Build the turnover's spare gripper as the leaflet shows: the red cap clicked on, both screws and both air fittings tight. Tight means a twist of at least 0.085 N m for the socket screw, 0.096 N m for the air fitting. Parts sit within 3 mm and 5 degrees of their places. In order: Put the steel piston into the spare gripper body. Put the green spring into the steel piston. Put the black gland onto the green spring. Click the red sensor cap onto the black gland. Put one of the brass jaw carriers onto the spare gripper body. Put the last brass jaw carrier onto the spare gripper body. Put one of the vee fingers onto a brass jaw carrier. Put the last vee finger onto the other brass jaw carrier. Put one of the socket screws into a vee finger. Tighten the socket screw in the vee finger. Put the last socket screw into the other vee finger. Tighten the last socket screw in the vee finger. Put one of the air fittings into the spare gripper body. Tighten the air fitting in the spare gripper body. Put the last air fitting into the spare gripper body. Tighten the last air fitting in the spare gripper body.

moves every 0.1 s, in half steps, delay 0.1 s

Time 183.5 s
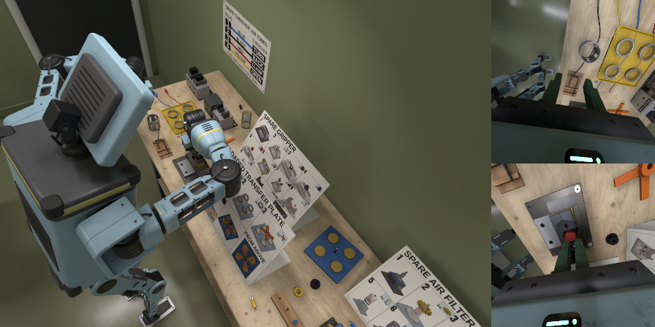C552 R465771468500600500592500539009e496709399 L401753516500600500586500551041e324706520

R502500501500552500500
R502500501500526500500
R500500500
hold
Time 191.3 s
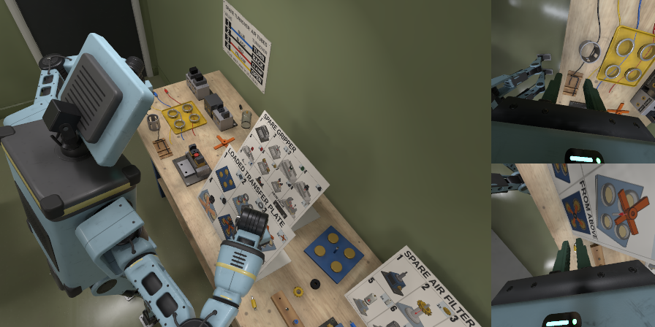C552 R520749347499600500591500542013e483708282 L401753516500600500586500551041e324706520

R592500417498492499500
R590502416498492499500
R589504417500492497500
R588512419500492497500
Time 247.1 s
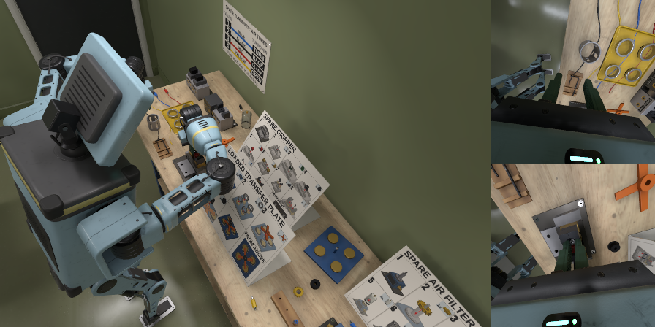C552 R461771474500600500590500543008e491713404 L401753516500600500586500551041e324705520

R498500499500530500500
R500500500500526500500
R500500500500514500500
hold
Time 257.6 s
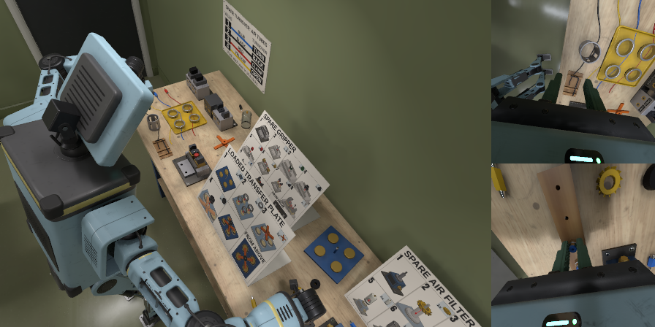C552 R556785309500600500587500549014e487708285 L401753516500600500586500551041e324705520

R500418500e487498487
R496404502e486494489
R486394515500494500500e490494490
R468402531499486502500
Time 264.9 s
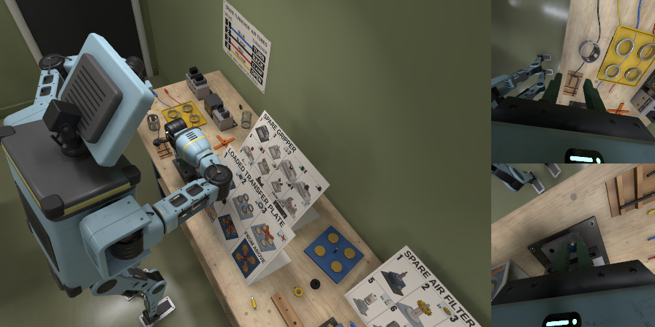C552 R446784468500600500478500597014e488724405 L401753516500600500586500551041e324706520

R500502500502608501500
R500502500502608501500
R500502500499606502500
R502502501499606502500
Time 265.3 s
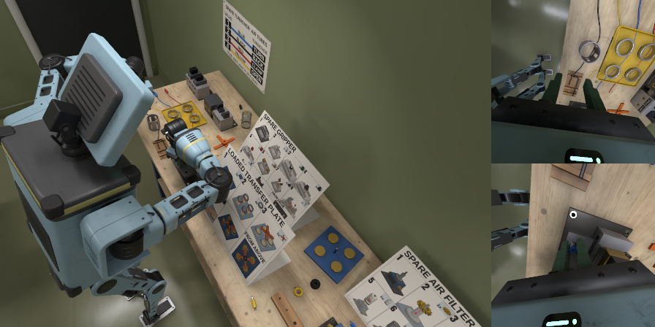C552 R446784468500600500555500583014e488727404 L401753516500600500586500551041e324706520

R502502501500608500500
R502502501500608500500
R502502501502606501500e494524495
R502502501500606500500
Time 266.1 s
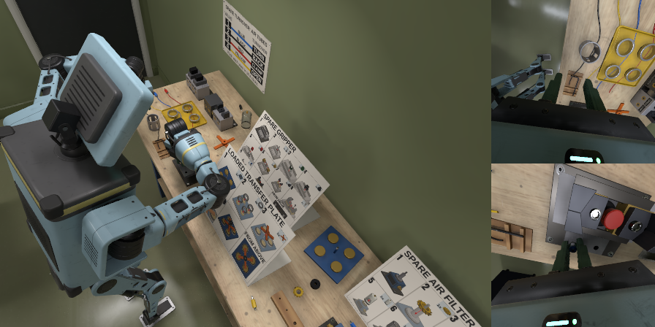C552 R446784468500600500574500432014e485736403 L401753516500600500586500551041e324706520

R503502500500608500500
R503502500500606500500
R503500500500608500500
R503500500500606500500e484532495
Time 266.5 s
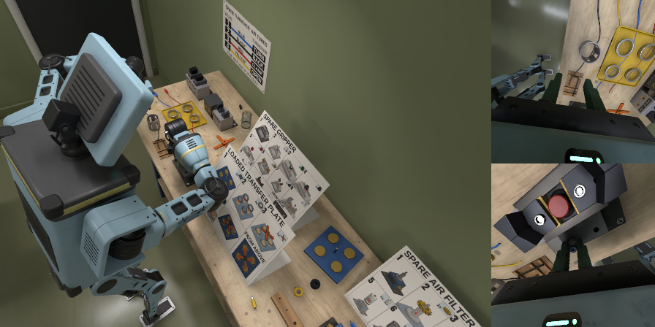C552 R446784468500600500502500400014e483741403 L401753516500600500586500551041e324706520

R503500500500606500500
R503500500500600500500
R503500500500562500500
R503500500500522500500
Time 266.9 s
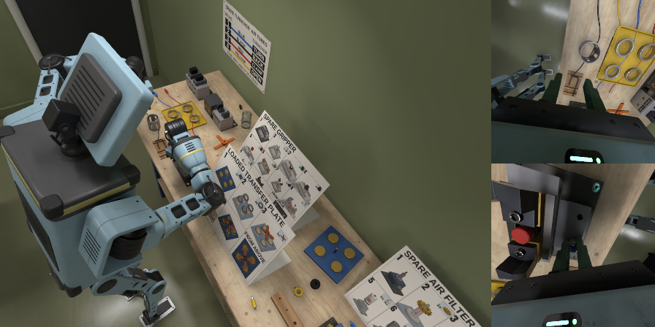C552 R446784468500600500439500421014e479747402 L401753516500600500586500551041e324706520

hold
hold
R503500500500498500510
hold
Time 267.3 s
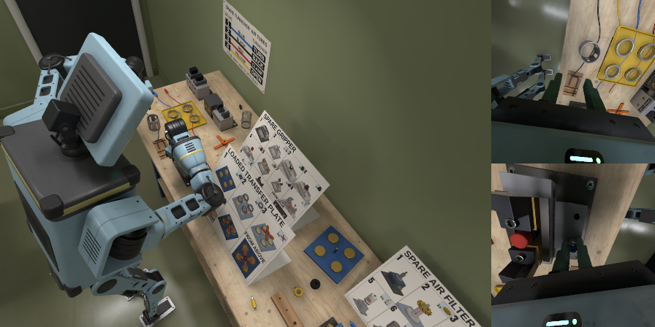C552 R446784468500600500438500422015e479747402 L401753516500600500586500551041e324705520

hold
hold
R497500500500492500500
R497500500500452500500
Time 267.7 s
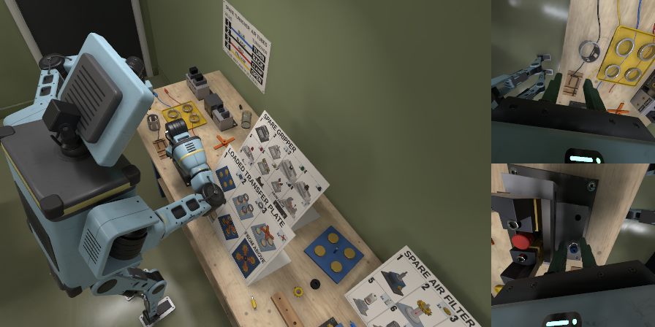C552 R446784468500600500440500420024e480747402 L401753516500600500586500551041e324706520

R499498502500408500500e526456505
R499498502500388500500
R502498501500386500500
R498500499500384500500
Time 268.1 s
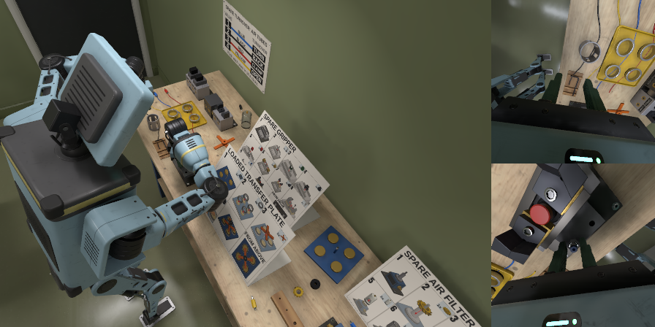C552 R446784469500600500513499401024e484738403 L401753516500600500586500551041e324706520

R500500500500386500500
R500500500500386500500
R500498500502386501500
R500500500500386500500
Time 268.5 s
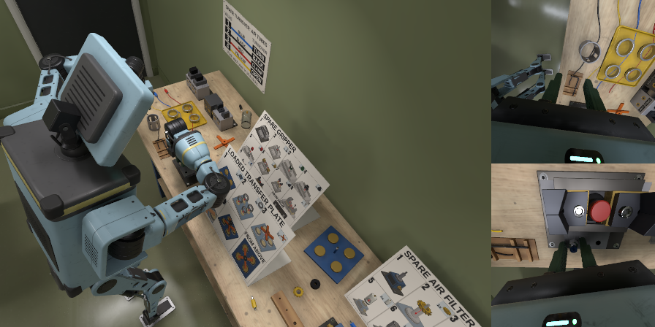C552 R446784469500600500577500437024e486734404 L401753516500600500586500551041e324706520

R501500498500384500500
R500500500500384500500
R500500500500384500500
R499500502500384500500
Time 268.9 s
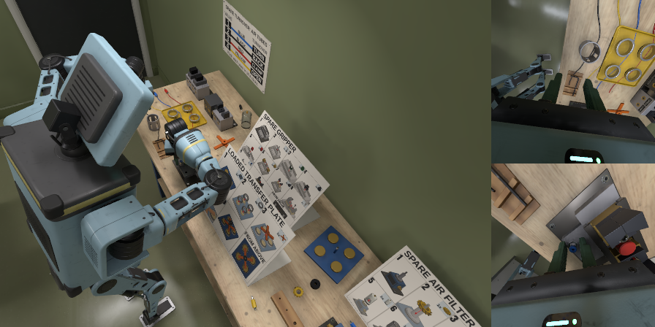C552 R446784468500600500598500519024e487730404 L401753516500600500586500551041e324706520

R500500500500384500500
R500498500500386500500
R501500498500384500500
R500500500500384500500
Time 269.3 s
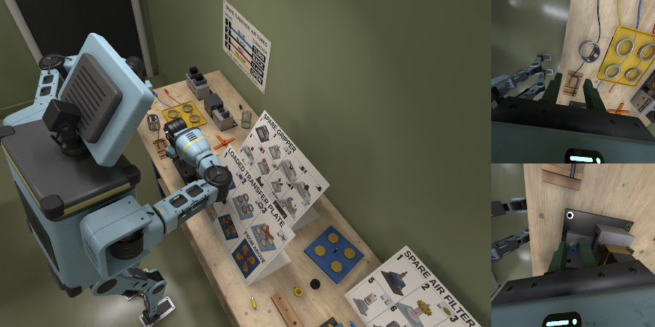C552 R446784468500600499539501592024e488725405 L401753516500600500586500551041e324706520

R502500501500384500500
R500500500500384500500
R500500500500384500500
R500500500500386500500
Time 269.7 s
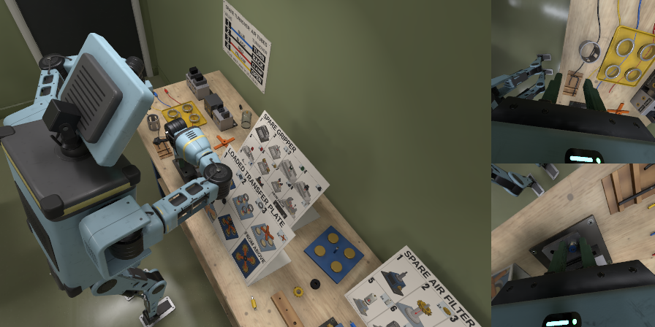C552 R446784469500600500455500589024e488722405 L401753516500600500586500551041e324706520

R500500500500384500500
R500500500500384500500
R500500500500392500500
R500500500500432500500
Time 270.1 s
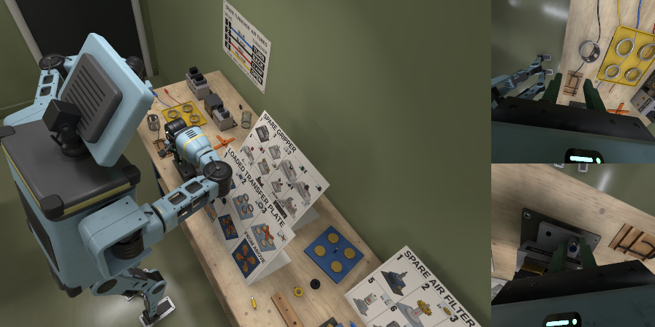C552 R446784469500600500403500525024e488720406 L401753516500600500586500551041e324706520

hold
hold
R500500500500500500500
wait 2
R500500500500500500475
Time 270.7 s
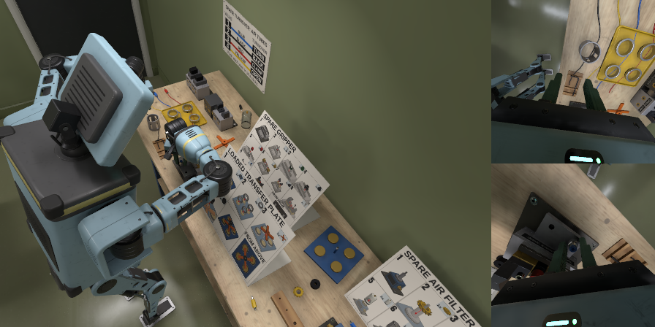C552 R446784469500600500401500514024e488719406 L401753516500600500586500551041e324706520

hold
hold
hold
R500500500500508500500
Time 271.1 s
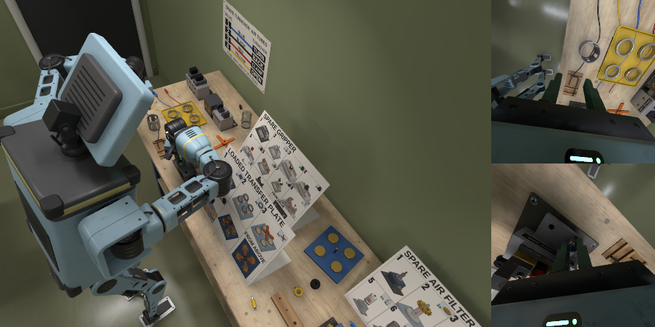C552 R446784469500600500401500514014e488719406 L401753516500600500586500551041e324706520

R500500500500550500500
R500500500500592500500
R500500500500612500500
R500500500500616500500
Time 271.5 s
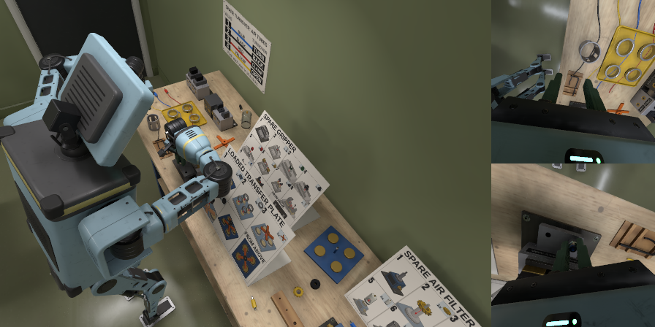C552 R446784469500600500424500565014e488721405 L401753516500600500586500551041e324706520

R500500500502616501500
R500500500502616501500
R499500502500614500500
R499500502500614500500
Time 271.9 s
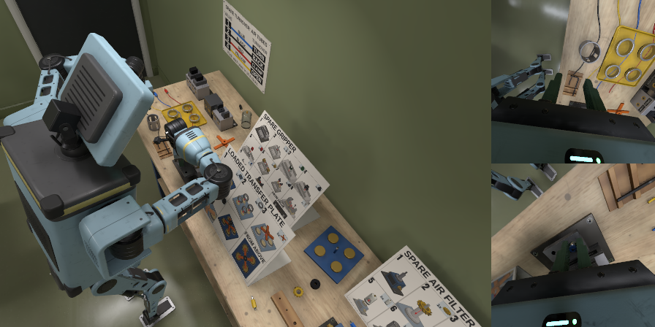C552 R446784468500600500491500600014e488723405 L401753516500600500586500551041e324706520

R499500502502616501500
R499500502502616501500
R499500502502616501500
R499500502502616501500
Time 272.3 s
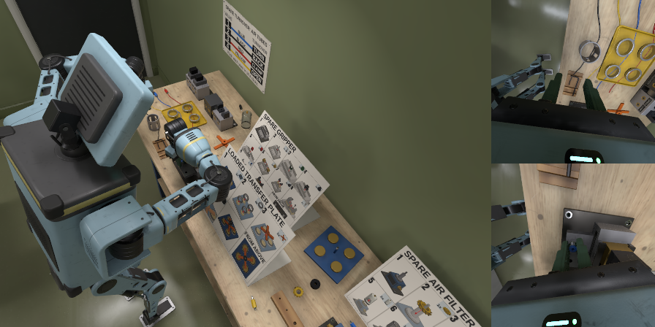C552 R446784468500600499578500563014e488726405 L401753516500600500586500551041e324706520

R499500502502614501500e496524495
R499500502502616501500
R500500503502614501500
R500500503502614501500
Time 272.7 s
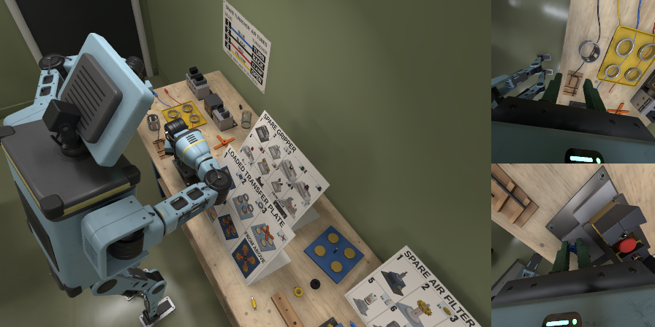C552 R446784468500600500598500481014e487731404 L401753516500600500586500551041e324706520

R500500503502616501500
R500500503502616501500
R500500503502616501500
R502500501500616500500
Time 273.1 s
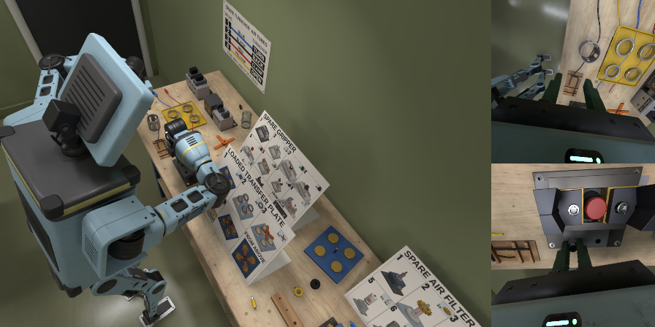C552 R446784468500600500557500418014e486734403 L401753516500600500586500551041e324706520

R502500501500614500500
R502500501502616501500
R502500501502616501500
R502500501500608500500
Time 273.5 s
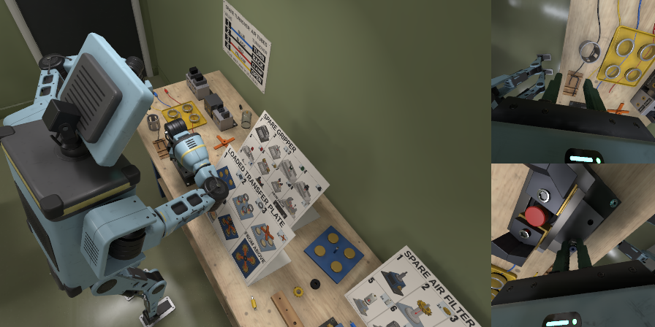C552 R446784468500600500464500407014e483741403 L401753516500600500586500551041e324706520

R502500501499566502500
hold
R502500501500504500500
hold
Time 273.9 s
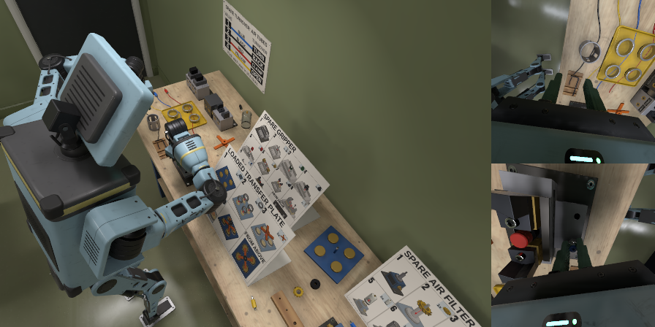C552 R446784468500600500438500422014e482743402 L401753516500600500586500551041e324706520

hold
R502500501500498500510
hold
R500500500
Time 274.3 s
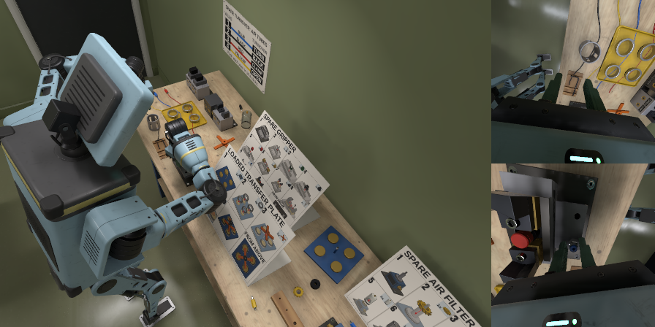C552 R446784469500600500438500422024e482743403 L401753516500600500586500551041e324706520

hold
R498500499500492500500
R498500499500450500500
R500500500501408498500
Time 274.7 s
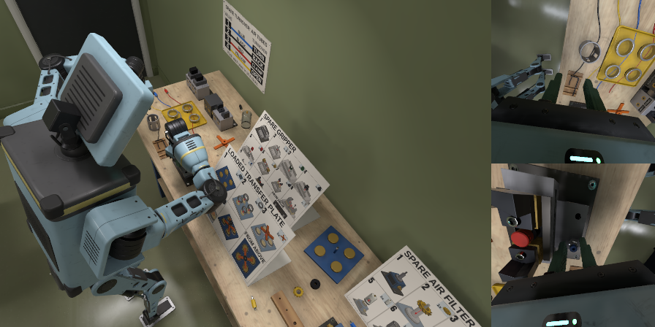C552 R446784469500600500451500413024e483742403 L401753516500600500586500551041e324706520

R500500500501390498500
R500500500500386500500
R500498500500384500500
R500500500500384500500
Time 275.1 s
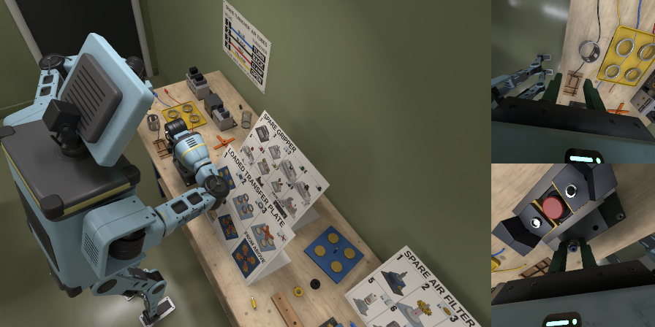C552 R446784469500600500533500406024e485736403 L401753516500600500586500551041e324706520

R500500500500384500500
R500500500500384500500
R500500500501384498500
R500500500501384498500
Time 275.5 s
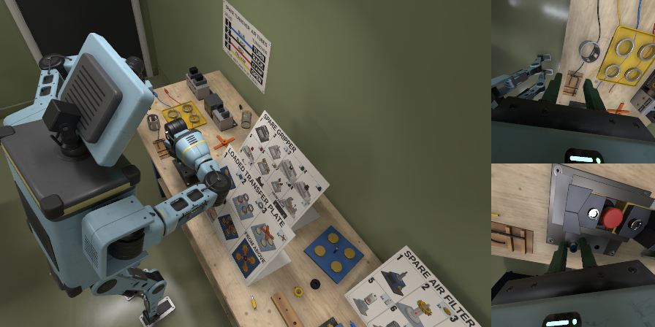C552 R446784469500600500594500465024e487731404 L401753516500600500586500551041e324706520

R500500500500384500500
R500498500500384500500
R500500500500386500500
R500500500500384500500
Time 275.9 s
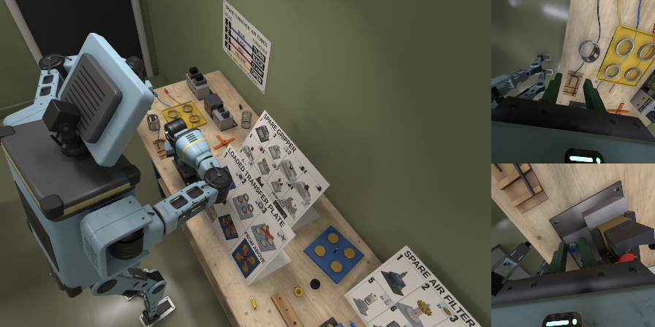C552 R446784469500600500587500549024e488727404 L401753516500600500586500551041e324706520

R500500500500384500500
R500498500500384500500
R502500501501386498500
R500500500501384498500
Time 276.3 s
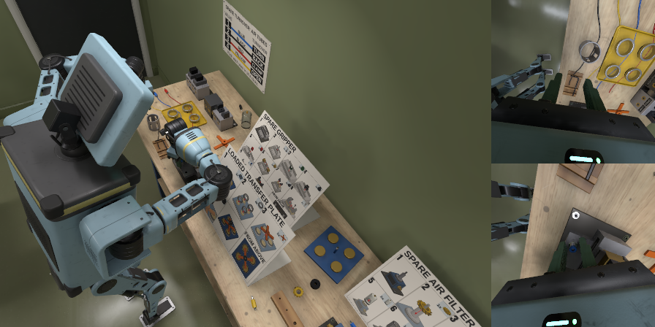C552 R446784469500600500518500598024e488723405 L401753516500600500586500551041e324706520

R500500500500386500500
R500500500500384500500
R500500500500384500500
R500500500498384499500
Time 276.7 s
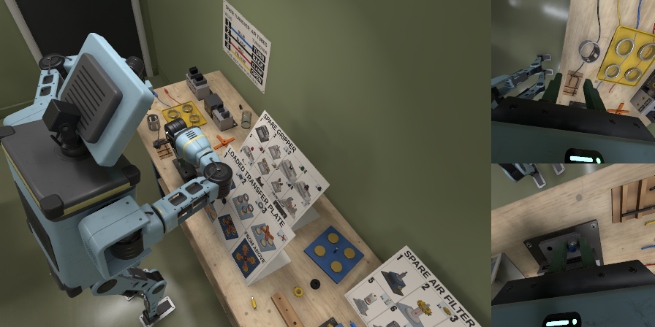C552 R446784469500600500445500584024e488721405 L401753516500600500586500551041e324706520

R500500500500384497500
R500500500501394498500
R500500500500434500500
hold
